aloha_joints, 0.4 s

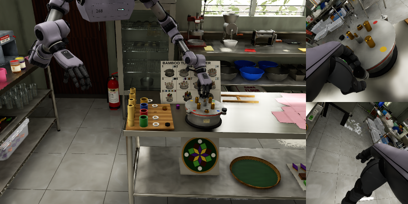R joints 11 30 122 48 -92 -12, 481 -310 413, 0 0 -100, 82 57 0, 96, tips 15 -12 123, 26 105 124, 5 106 125, -16 106 122, -40 102 103. L joints -31 44 92 54 -24 -15, 286 506 119, -1 0 -100, -99 14 1, 40, tips 15 -19 124, 23 -74 125, 5 -74 126, -11 -40 66, -27 -38 59. Torso joints 706. Base. Camera 1518 -524 806, -79 43 -43, 48 88 0
[-0.549, 0.761, 1.599, 0.934, -0.420, -0.264, 0.42, 0.015, -0.019, 0.124, 0.023, -0.074, 0.125, 0.005, -0.074, 0.126, -0.011, -0.040, 0.066, -0.027, -0.038, 0.059, 0.200, 0.530, 2.132, 0.838, -1.607, -0.201, 1.00, 0.015, -0.012, 0.123, 0.026, 0.105, 0.124, 0.005, 0.106, 0.125, -0.016, 0.106, 0.122, -0.040, 0.102, 0.103, 0.706, 0.000, 0.000, 0.000]

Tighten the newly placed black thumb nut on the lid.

[-0.544, 0.570, 1.590, 0.010, -0.519, 0.869, 0.42, 0.015, -0.018, 0.124, 0.023, -0.073, 0.125, 0.005, -0.074, 0.126, -0.011, -0.040, 0.066, -0.027, -0.038, 0.059, 0.201, 0.528, 2.132, 0.837, -1.608, -0.202, 1.00, 0.015, -0.012, 0.123, 0.026, 0.105, 0.124, 0.005, 0.106, 0.125, -0.016, 0.106, 0.122, -0.040, 0.102, 0.103, 0.706, 0.000, 0.000, 0.000]
